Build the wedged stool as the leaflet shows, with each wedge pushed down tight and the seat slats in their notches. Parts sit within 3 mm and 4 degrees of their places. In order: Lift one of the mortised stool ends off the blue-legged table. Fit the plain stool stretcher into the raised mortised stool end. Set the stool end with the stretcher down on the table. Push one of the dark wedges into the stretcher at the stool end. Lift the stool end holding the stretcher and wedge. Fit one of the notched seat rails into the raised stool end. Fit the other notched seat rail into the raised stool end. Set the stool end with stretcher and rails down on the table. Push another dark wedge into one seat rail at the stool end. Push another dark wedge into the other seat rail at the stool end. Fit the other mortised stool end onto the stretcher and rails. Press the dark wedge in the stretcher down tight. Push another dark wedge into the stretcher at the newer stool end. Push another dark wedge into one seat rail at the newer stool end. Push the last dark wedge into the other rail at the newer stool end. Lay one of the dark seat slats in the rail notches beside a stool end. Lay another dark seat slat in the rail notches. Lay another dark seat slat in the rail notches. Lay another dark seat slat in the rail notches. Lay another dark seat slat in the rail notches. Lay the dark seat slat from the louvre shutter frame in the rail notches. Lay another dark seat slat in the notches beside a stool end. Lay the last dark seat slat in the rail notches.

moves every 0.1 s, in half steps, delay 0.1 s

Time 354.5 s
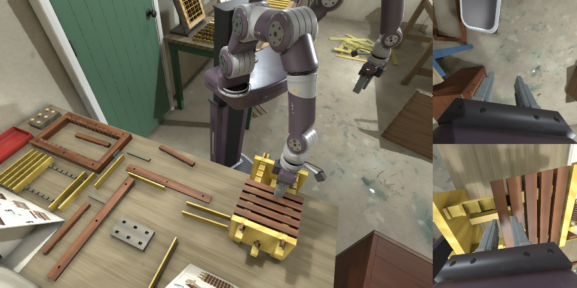C549 R555671346494599487463486408025e542554385 L661647462500600500578500562044e627531478

hold
hold
R498486502 L510502503500498500500
R500472502 L529506506500494500500
R507450509500496500500 L557512507500488500500
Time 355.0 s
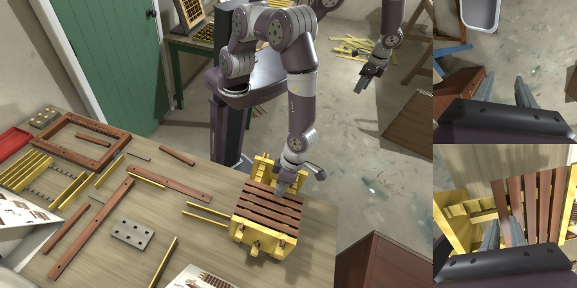C549 R555669346494599487463486408025e542554386 L663648462500600500578500563044e628531478

R516434519500490500500 L585518511500482500500
R535430537502482500500 L607524513500476498500
R555438558504472502516 L623528512500474498500
R572464576504462502500 L627530512500472498500
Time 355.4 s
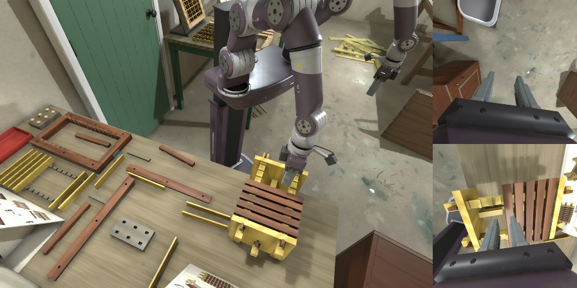C549 R560656351495599487472486405025e541545393 L682652464499600500568501573044e639538477

R587492587504456502500 L627532512500472498500
R594514593506454502500 L625530510500474496500
R594526591508454501500 L619526509502476496500
R594532591508452499500 L595522506502480496500
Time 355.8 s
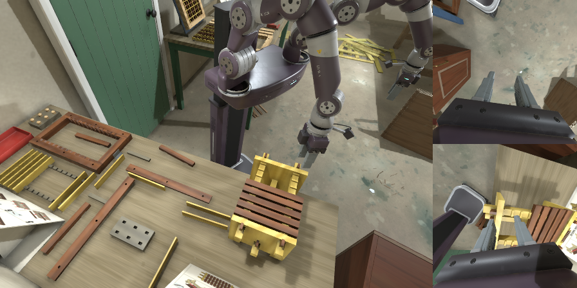C549 R579655368497599488502488401041e548542403 L708659466499600500553501585044e655554478

R596534591506452500500 L564516503500484496500
R594534595506452500500 L532506501
R592534597506452500500 L512498501
R590534595508452499500
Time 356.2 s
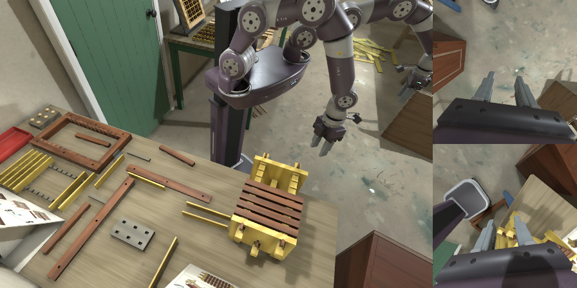C549 R599662387499600491536492407041e562548410 L720662466500600500545500589044e663567479

R590534593508452499500
R592536591506452500500
R593538589506452500500
R593544589506452500500
